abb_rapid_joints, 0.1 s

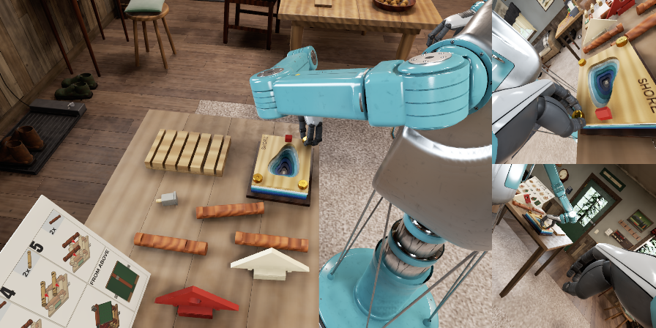R joints -34 64 39 103 123 -70 -73, 340 -413 203, 16 30 -94, 47 81 34, 12, tips 16 33 125, 21 60 126, 4 60 125. L joints 70 18 -90 78 95 -103 -132, 371 117 70, 0 0 -100, 97 -25 0, 14, tips 18 -33 123, 24 -62 124, 5 -63 125. Torso joints 359. Base. Camera -130 717 748, 55 -42 -72, -60 -80 1
T_ROB_R: MoveAbsJ [-33.7,63.7,38.8,103.3,123.0,-69.5,-73.1], vmax, fine, tool0;
T_ROB_R: g_MoveTo 11.8;
T_ROB_R: Set_thumb [15.5,33.4,124.7];
T_ROB_R: Set_index [21.1,60.4,125.9];
T_ROB_R: Set_middle [3.8,60.0,125.5];
T_ROB_L: MoveAbsJ [70.2,17.6,-89.9,77.9,95.4,-103.2,-131.8], vmax, fine, tool0;
T_ROB_L: g_MoveTo 14.0;
T_ROB_L: Set_thumb [17.7,-33.1,123.3];
T_ROB_L: Set_index [23.9,-61.6,124.3];
T_ROB_L: Set_middle [5.4,-62.7,124.8];
Set_torso [358.9];
Set_base [0.0,0.0,0.0];

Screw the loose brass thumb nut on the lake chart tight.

T_ROB_R: MoveAbsJ [-33.7,63.7,38.8,103.2,123.1,-69.6,-73.2], vmax, fine, tool0;
T_ROB_R: g_MoveTo 11.2;
T_ROB_R: Set_thumb [15.7,33.9,124.2];
T_ROB_R: Set_index [21.1,60.8,125.8];
T_ROB_R: Set_middle [4.1,60.0,125.7];
T_ROB_L: MoveAbsJ [70.5,16.8,-90.6,78.0,94.9,-103.6,-132.7], vmax, fine, tool0;
T_ROB_L: g_MoveTo 0.5;
T_ROB_L: Set_thumb [14.3,-57.5,113.4];
T_ROB_L: Set_index [22.0,-51.0,120.8];
T_ROB_L: Set_middle [5.2,-48.1,118.4];
Set_base [-0.1,0.0,0.0];
